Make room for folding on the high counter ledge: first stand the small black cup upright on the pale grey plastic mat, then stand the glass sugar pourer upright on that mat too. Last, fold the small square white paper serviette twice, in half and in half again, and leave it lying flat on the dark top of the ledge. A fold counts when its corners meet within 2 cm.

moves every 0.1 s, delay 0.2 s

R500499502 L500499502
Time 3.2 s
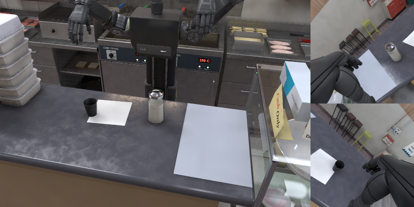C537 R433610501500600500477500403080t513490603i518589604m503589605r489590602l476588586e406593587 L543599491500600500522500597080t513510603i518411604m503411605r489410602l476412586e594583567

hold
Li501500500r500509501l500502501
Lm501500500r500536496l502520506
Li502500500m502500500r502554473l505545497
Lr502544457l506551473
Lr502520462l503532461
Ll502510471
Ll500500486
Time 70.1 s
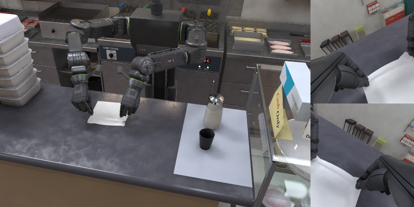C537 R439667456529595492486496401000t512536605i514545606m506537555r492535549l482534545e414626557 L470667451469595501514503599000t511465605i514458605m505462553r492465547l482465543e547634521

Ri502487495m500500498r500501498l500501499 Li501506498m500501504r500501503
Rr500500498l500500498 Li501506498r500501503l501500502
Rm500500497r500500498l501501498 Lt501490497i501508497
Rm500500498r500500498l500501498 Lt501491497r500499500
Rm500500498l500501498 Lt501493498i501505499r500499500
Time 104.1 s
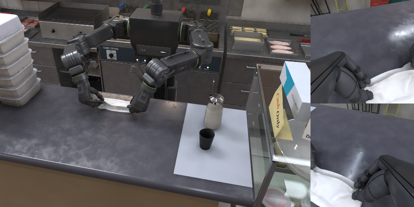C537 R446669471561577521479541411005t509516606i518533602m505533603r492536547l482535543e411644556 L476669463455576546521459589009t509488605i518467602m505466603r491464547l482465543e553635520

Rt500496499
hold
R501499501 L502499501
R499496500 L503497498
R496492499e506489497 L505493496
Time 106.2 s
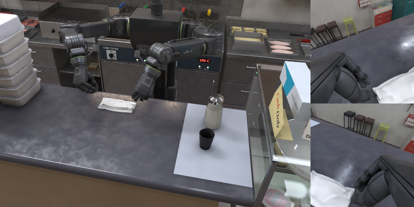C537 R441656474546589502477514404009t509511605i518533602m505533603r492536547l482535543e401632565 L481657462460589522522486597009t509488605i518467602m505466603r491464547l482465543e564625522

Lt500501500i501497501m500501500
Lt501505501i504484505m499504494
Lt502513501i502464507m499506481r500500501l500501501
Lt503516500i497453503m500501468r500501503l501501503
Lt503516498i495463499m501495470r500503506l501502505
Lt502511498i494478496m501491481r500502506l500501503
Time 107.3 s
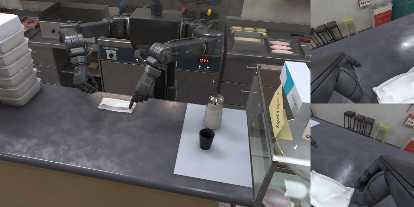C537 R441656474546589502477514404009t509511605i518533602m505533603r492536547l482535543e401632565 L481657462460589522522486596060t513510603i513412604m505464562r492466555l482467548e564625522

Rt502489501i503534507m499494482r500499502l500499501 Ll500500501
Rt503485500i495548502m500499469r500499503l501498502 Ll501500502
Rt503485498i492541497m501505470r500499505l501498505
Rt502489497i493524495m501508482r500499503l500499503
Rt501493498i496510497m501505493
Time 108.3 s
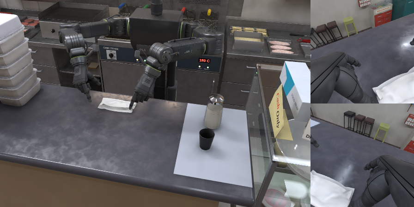C537 R441656474546589502477514404059t513490603i513588604m505536563r492534554l482533548e401632565 L481657462460589522522486596059t513509604i513412604m505464562r492466555l482467550e564625522

R505504506504499501500t500513500i500485501 L498504509504501498500t500487500i500514501
R507505506506499500500t500510500i500488500 L497505512505501497500t500488500i500514500
R508506507507499500500t500511500i500489500 L497505514506501497500t500486500i500512500
R508507507508500500500i500489500 L497506515507501496500t500492500i500512500
R509507508508500501500t500505500i500489500 L497506514507501496500i500505500
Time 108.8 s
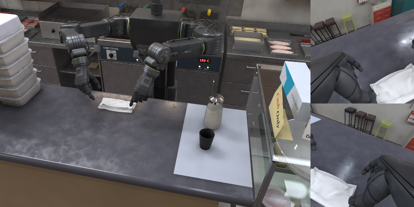C537 R443658476545589508478520404030t513510605i513570606m506537563r492534555l482533550e403632564 L480658465463589527522480595028t513488605i513432605m505464562r492466555l482467550e563625522

R509507508508499501500t500503500i500495500e510495492 L497506514507500496500t500498500i500505500
R509506508508499501500t500503500i500496500 L496506514507500496500t500498500i500504500
R509505508508499500500t500504500 L497506514507501496500t500497500
R509505508508499500500t500501500i500497500e510493494 L497506513507501497500t500494499i500507499
R508505507507500500500t501509498i501490498m500500498r500500499l500500499 L497505512506501497500t499500500i499501500
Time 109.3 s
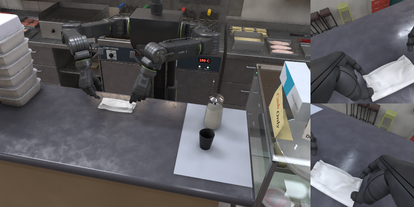C537 R446661478544588518479530407018t513517605i513560606m506537563r492534555l482533550e405630562 L479661471468588536521469593017t513482605i513441605m505464562r492466555l482467550e560625522

R506504506505500501500t500502500i499500500m499500500r500500501l501500500 L498504511505500498500t499499500
R504503505504500501500e506494497 L499503509503500498500
R502506503i499505501m500500501r500500501e505493498 L500506506i500499500
R501510501i500502500 L501511503
R500514500e503499498 L501515500
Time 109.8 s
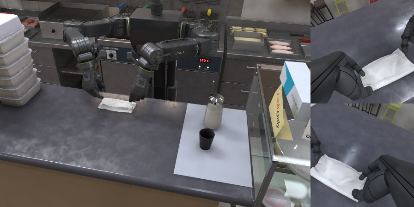C537 R448663480544586525479537410014t513520605i512558606m505537563r492534556l483533550e407627562 L478663475471586542521463591015t512480604i513442605m505464562r492466555l482467550e558626522

R501516500 L501516499
R500515500 L500514499
R500512500 L500512500
R500509500 L500509500
R500506501 L501506501
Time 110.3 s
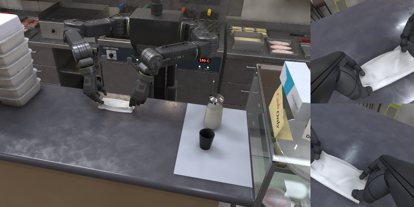C537 R448669480544586525479537410015t513520605i513559605m505537563r492534556l483533550e407628561 L478669474472586542521463590015t512480604i513442605m505464562r492466555l482467550e558629521

L501503501
hold
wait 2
R501500501 L500500501
R501500500 L500500499
R501500499 L500500498
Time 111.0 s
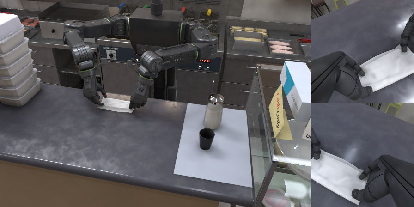C537 R448670480544586525479537410015t513520605i513559605m505537563r492534556l483533550e407629561 L478671474472586542521463591015t512480604i513442605m505464562r492466555l482467550e558629521

R501499498 L500499497
R501499498 L501499497
R500499498 L501499498
R500499498 L501499498
R500499498
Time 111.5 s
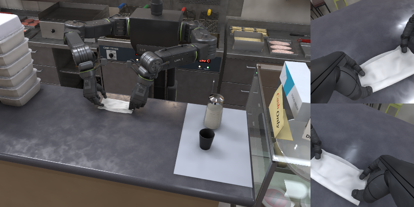C537 R448671478544586525479537410015t513520605i513559605m505537563r492534556l483533550e408629560 L478671472472586542521463590015t512480604i513442605m505464562r492466555l482467550e557630521

L501498500
hold
L501499501
hold
hold
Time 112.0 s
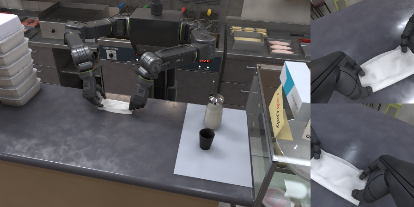C537 R447670477544586525479537410015t513520605i513559605m505537563r492534556l483533550e409629560 L478671471472586542521463591015t512480604i513442605m505464562r492466555l482467550e556630521

R501500504496500501500t500495500i500504500 L500500502497500501500e502497501
R502500507492500502500 L501501503493500502500
R502500508488500502500 L501501504489500502500
R502501508486500502500i500502500 L502500505486500503500
R502502506486500503500i500502500 L501501505485500503500
R501502504486500503500i500501500 L501501504485500504500
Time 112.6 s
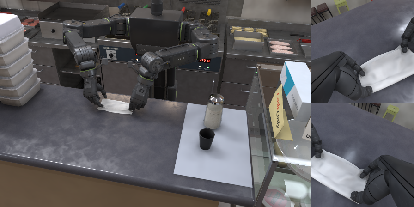C537 R448671479541590514478525406021t513516605i513563605m505537563r492534556l483533550e404629564 L478671472469590531521475594015t512480604i513442605m505464562r492466555l482467550e561628521

R502502503486500503500 L502502503486500503500
R501502503487500503500 L502502503487500503500
R501503504489500502500 L501502503489500503500
R501503504491500502500 L501502504491500502500
R501502503494500501500 L500502503494500502500
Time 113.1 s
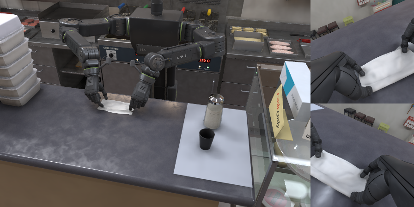C537 R448672479538593498477508403022t513515605i513563605m505537563r492534556l483533550e399629569 L478672472465593515522492597015t512480604i513442605m505464562r492466555l482467550e567627522

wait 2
Li500499500
hold
Ri499499500
Li498488500
Li497487500
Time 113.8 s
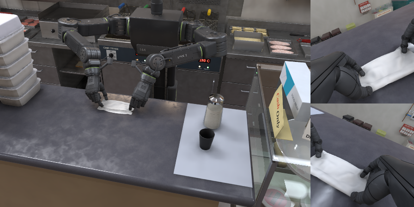C537 R448672479537593493477502403022t513515605i513563605m505537563r492534556l483533550e398629570 L478673472464593510522498598015t512480604i513442605m505464562r492466555l482467550e569628522

Li497485500
Li498485499
Li498485498
Li499487498
Li499496499
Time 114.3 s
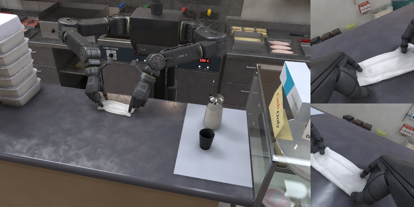C537 R448672479537593493477502403022t513515605i512563605m505537563r492534556l483533550e398629570 L478672472464593510522498598024t512480604i510423604m505464562r492466555l482467550e569628522

L501500501i500507501
Li501511501
Li501510501
Li502514501
Li501513500
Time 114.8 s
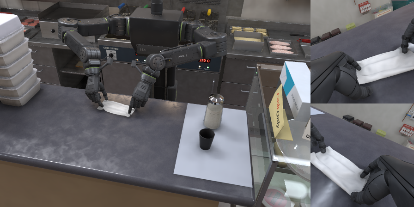C537 R448672479537593493477502403022t513515605i512563605m505537563r492534556l483533550e398629570 L478672472464593510522498598023t512480604i510425604m505464562r492466555l482467550e569628522

Li501512500
Ri501500500
Li499499501
Ri498512500 Li499491501
Ri497515500 Li498485500
R501501501i497515499 Li498485499
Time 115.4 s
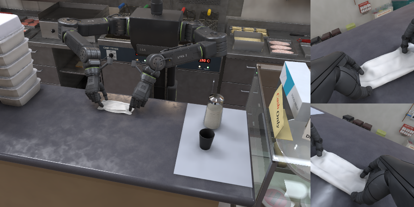C537 R448672479537593493477502403022t513515605i513563605m505537563r492534556l483533550e398629570 L478672472464593510522498598017t512480604i512437605m505464562r492466555l482467550e569628522

Ri498514498 Li499488498
Ri498510498 Li499492498
Ri499501499 Li500500499
Ri501492501 Li500507500
Ri502490501 Li501509501
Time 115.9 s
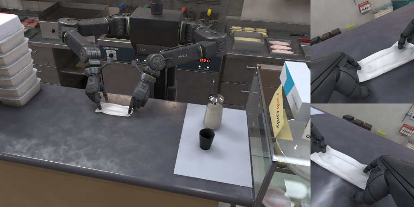C537 R448673479537593493477502403032t513515605i510583604m505537563r492534556l483533550e398629570 L478673472464593510522498598026t512480604i510419604m505464562r492466555l482467550e569628522

hold
Ri502493501
Ri503491501 Li502503501
Ri503490502 Li504502501
Ri502490501 Li505501501
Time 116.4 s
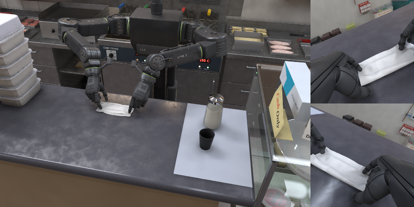C537 R448673479537593493477502403028t513515605i512575605m505537563r492534556l483533550e397629570 L478673472464593510522498598022t512480604i511426604m505464562r492466555l482467550e569628522

Ri500495501 Li504501500
Ri497500500
Ri495507499 Li501500500
Ri496507498 Lt500501500
Ri497506498
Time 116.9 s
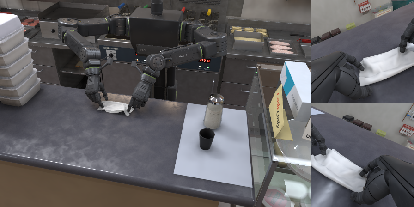C537 R448672479537593493477502403024t513515605i514568606m505537563r492534556l483533550e398629570 L478673472464593510522498598021t512479604i517428605m505464562r492466555l482467550e569628522

R500501501i498506498
R500499501i499507498 L500499500
R500498501i499507499 L501498500
R499497501i501502501 L502498500
R499497502i505497502 L504498501
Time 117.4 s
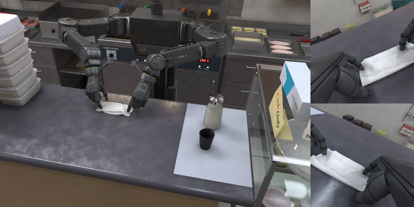C537 R448673479537593493477502403029t513515605i510577604m505537563r492534556l483533550e398629570 L478673472464593511522498598022t512480604i517428605m505464562r492466555l482467550e569628522

Ri506495502 L506498501
R499499503 L507498502
Ri503498500 L508499501
R499500501 L507500501i501500500
hold
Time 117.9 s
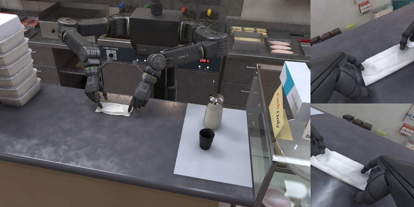C537 R447672480537593494477502403028t513515605i517574606m505537563r492534556l483533550e397629571 L480672472464593510522498598022t512480604i517428605m505464562r492466555l482467550e571628522

hold
hold
hold
R501495502 L501495502e497495501
R501490502e502494499 L501490502
R499484502 L502483502
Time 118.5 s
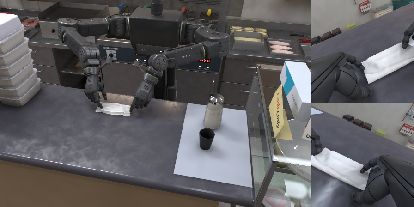C537 R447672479537593494477502403027t513515605i518574605m505537563r492534556l483533550e397629571 L481672472464593510522498598022t512480604i518428605m505464562r492466555l482467550e571627523

R497480503 L503479501
R495477503 L506476501
R493476504 L508475500
R492478503 L509477499
R493482503 L508482499
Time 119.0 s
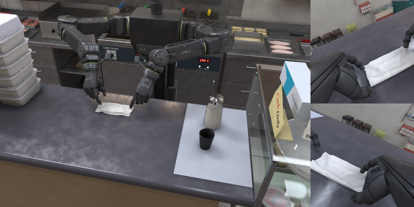C537 R445664480537593494477502403027t513515605i518574605m505537563r492534556l483533550e397625572 L482664471464593510522498598022t512480604i518428605m505464562r492466555l482467550e572623524

R495489502
L503495500
R500497501
hold
hold
